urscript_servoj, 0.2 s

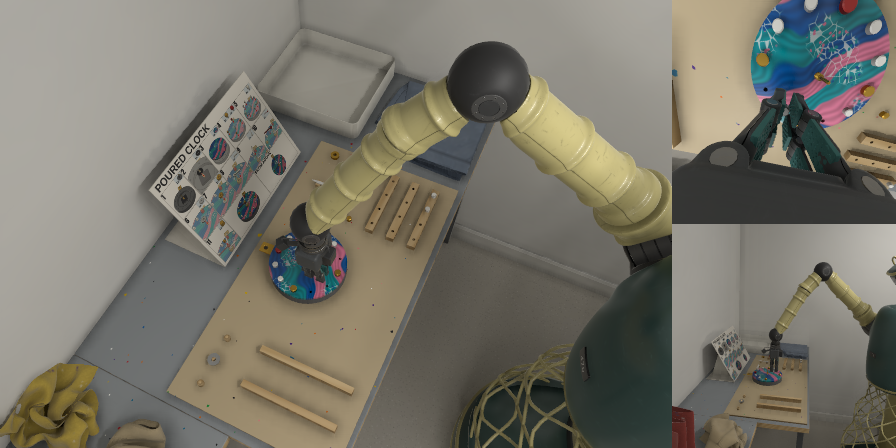R joints 134 4 3 103 -10 -32 27, 745 -224 105, -1 -1 -100, -32 -95 1, 8. Torso joints 668. Base. Camera 616 369 1336, 7 -51 -86, -99 -11 -1
servoj([2.3357, 0.0625, 0.0540, 1.8014, -0.1766, -0.5521, 0.4699])
rq_move(236)
set_torso([0.668])
set_base([0.000, 0.000, 0.0000])

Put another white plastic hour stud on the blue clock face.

servoj([2.3108, 0.0381, 0.0761, 1.7687, -0.1659, -0.5569, 0.4909])
rq_move(255)
set_torso([0.669])
set_base([0.000, 0.000, -0.0001])
